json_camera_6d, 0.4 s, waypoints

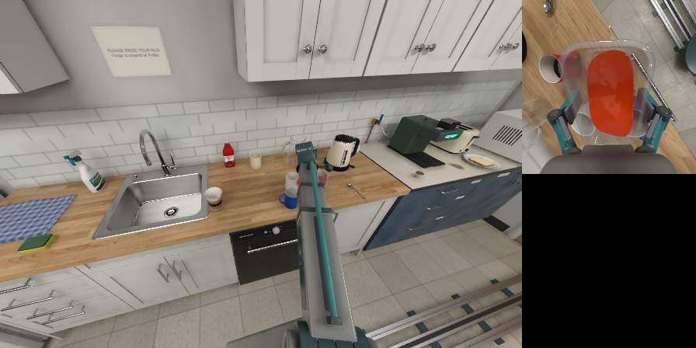R 266 47 900, 35 65 68, -32 76 -56, 88. Camera 748, 0 -79 -61
{"arm": {"position": [0.266, 0.047, 0.900], "rotation": [0.883, 0.022, -0.469, -0.318, 0.763, -0.563], "gripper": 0.088}}

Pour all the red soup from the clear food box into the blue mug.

{"arm": {"position": [0.260, 0.045, 0.896], "rotation": [0.834, -0.046, -0.549, -0.272, 0.832, -0.483], "gripper": 0.067}}
